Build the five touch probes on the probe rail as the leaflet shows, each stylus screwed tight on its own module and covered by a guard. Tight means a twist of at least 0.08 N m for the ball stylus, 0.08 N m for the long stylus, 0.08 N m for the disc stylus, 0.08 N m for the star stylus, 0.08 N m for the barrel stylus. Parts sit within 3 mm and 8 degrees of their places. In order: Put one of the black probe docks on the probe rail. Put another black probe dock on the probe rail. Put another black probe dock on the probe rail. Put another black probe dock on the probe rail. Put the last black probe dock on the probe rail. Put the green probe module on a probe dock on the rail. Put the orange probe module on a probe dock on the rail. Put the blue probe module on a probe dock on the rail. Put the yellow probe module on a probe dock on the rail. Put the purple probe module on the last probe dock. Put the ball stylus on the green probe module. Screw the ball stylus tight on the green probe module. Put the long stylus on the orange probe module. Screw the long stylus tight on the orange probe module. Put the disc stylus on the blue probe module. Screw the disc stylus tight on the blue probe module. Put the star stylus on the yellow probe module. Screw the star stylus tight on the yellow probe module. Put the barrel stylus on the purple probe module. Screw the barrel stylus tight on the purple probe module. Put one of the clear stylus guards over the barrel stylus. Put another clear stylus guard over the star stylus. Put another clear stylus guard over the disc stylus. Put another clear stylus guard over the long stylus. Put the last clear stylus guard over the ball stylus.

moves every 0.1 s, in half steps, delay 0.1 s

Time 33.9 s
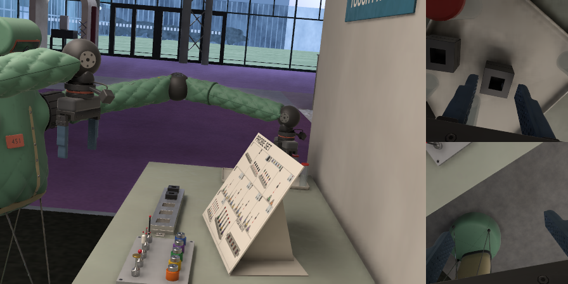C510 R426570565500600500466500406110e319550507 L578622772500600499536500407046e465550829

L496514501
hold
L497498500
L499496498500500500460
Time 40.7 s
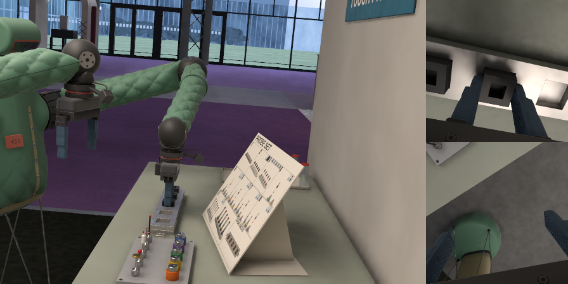C510 R426570565500600500466500406110e319550508 L476624653501600500496500400035e481530774

hold
hold
L497488502
L497476502e498490494
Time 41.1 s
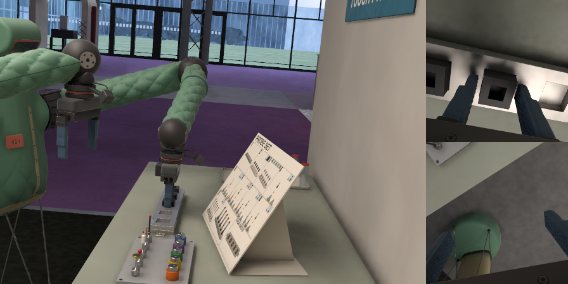C510 R426570565500600500466500406110e319550508 L476624653500600500496500400046e481531773

L499462511
L500454526
L504454553500502500500
L508464583500504500500e483500578
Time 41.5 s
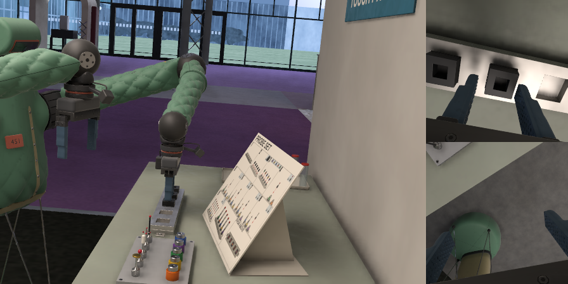C510 R426570565500600500466500406110e319550508 L476618655501600500496500400046e479527777

L512476605500506500500e476506596
L518480613500508500500e473514604
L521488613501510502500e471522605
L526492613501510502500e467526600
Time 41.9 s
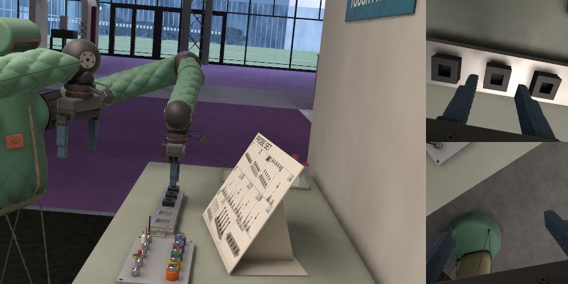C510 R426570565500600500466500406110e319550508 L479612674501600499492500400046e474527798

L530494612500512500500e463530598
L534494613500516500500e459534599
L536496609500518500500e460536588
L539498610502518499500e458538582
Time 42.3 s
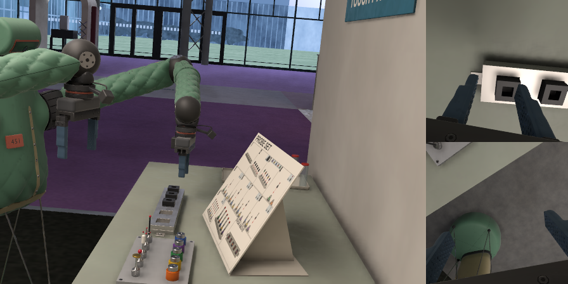C510 R426570565500600500466500406110e319550507 L485611697500600499483499402046e465533821

L542500607502518499500e457538578
L545500608503520500500e458536569
L548500605501520502500e459536564
L551502605500520500500e458536559
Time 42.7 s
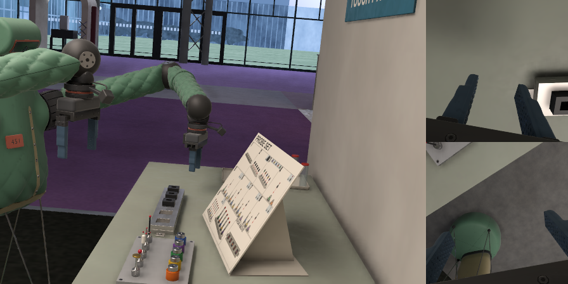C510 R426570565500600500466500406110e319550507 L494612719500600500469500405046e455540839

L553504601502518499500e463534550
L556502599502518499500e468532541
L558502599502520499500e470532536
L563504598502520499500e472526532
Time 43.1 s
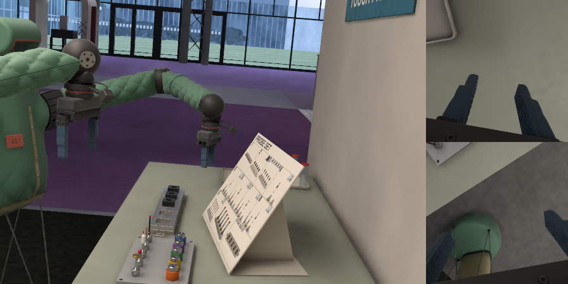C510 R426570565500600500466500406110e319550507 L505613740500600500456500410046e445548852

L565504594502518499500e481518521
L567504590500518500500e489514512
L569504590500516500500e493512508
L571502586502514499500
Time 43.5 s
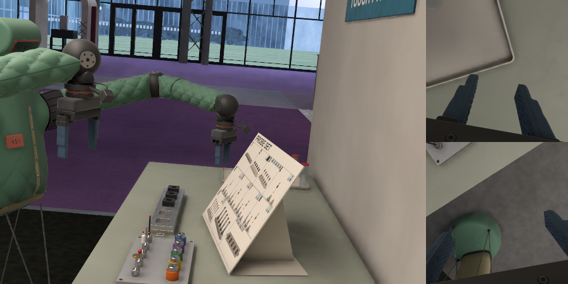C510 R426570565500600500466500406110e319551508 L520614760500600499444499417046e439553858

L573502585502512499500
L577504584502512499500
L572504571502510499500e519498485
L563504557502508499500e521490481
